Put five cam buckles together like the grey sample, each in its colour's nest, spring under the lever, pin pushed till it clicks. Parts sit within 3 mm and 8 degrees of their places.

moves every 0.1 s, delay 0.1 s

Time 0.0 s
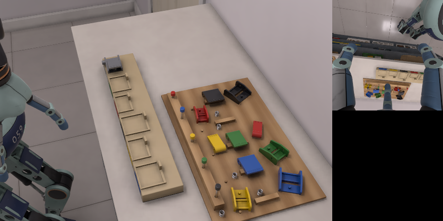C546 R432637362500600500508500600142t500418647i571541647m429541647e385539426

hold
B501498502
B503492506
B506485513
B509478519
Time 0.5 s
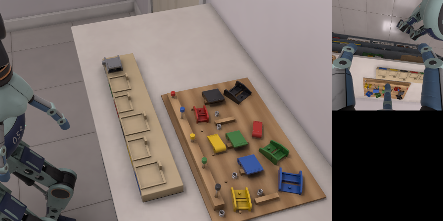C546 R435637360500600500507500600142t500418647i571541647m429541647e386539423

B511473523
B512469526
B513468527
B513468527
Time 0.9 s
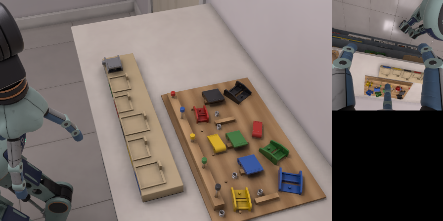C546 R444637351500600500499500600142t500418647i571541647m429541647e390539410

B512470525
B510474522
B508480518
B505487512
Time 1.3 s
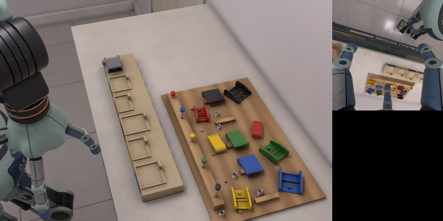C546 R453637344500600500492500600142t500418647i571541647m429541647e395539399

B502494505
hold
B500500501
B501499502
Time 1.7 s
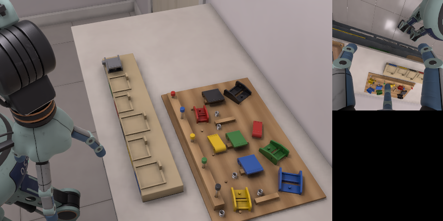C546 R454637344500600500491500600142t500418647i571541647m429541647e396539398

B501497502
B502496503
B502495504
B502494505
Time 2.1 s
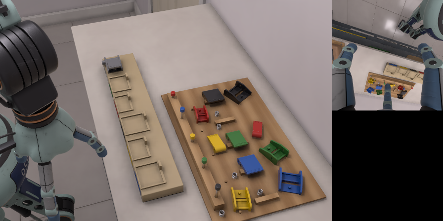C546 R455637343500600500490500600142t500418647i571541647m429541647e397539397

B502494505
B503493506
B503493506
B503492506
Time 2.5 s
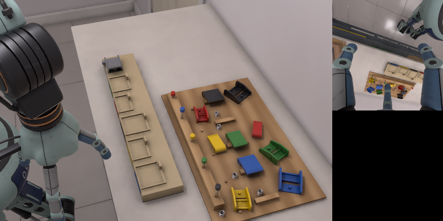C546 R458637341500600500489500599142t500418647i571541647m429541647e398539394

B503491507
B503491508
B503491508
B504491508
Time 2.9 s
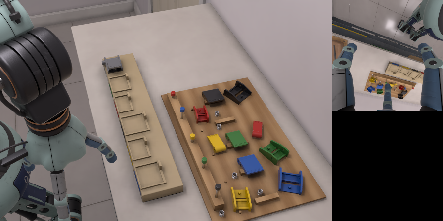C546 R461637339500600500486500599142t500418647i571541647m429541647e400539390

B504491508
B504490508
B504490508
B504490509
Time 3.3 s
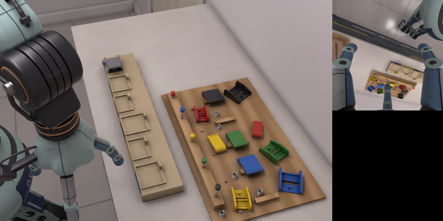C546 R464637336500600500484500599142t500418647i571541647m429541647e403539387

B504490509
B504490508
B503490508
B503491508
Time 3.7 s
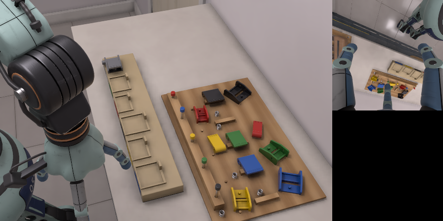C546 R468637334500600500481500598142t500418647i571541647m429541647e405539383

B503491507
B504492507
B503492507
B503493507
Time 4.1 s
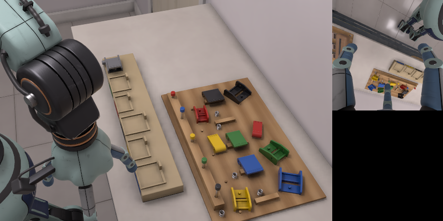C546 R472637332500600500479500598142t500418647i571541647m429541647e407539380

B503493506
B502494505
B502494504
B502495504
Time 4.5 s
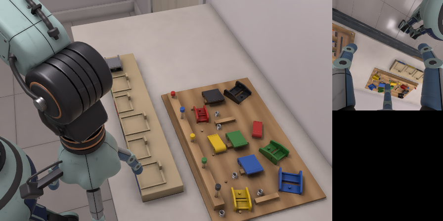C546 R473637331500600500478500597142t500418647i571541647m429541647e409539377

B502496503
B501497503
hold
hold
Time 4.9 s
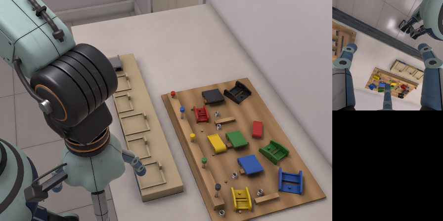C546 R475637331500600500477500597142t500418647i571541647m429541647e409539376

hold
hold
hold
hold
hold
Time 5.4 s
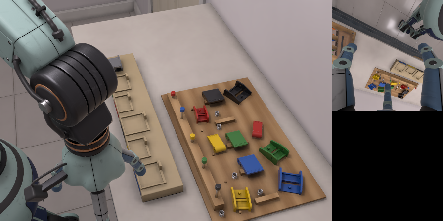C546 R475637331500600500477500597142t500418647i571541647m429541647e409539376

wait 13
R504501503500499500500
R510503507499497500500
R518505513499494500500
R525508519499492500500
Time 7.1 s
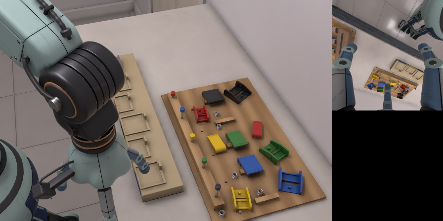C546 R479638334500600499472501596142t500418647i571541647m429541647e411540375

R531510522498491499500
R534511524498490499500
R535511525499489499500
R536511526499489499500
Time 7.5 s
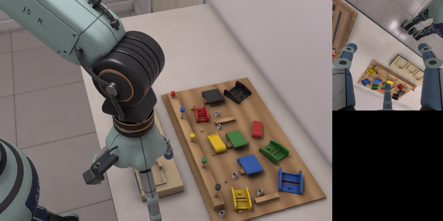C546 R493643344500600496458504591142t500418647i571541647m429541647e420541373

R535511525498490499500
R535512526498489499500
R534512527499489499500
R533512527499489499500
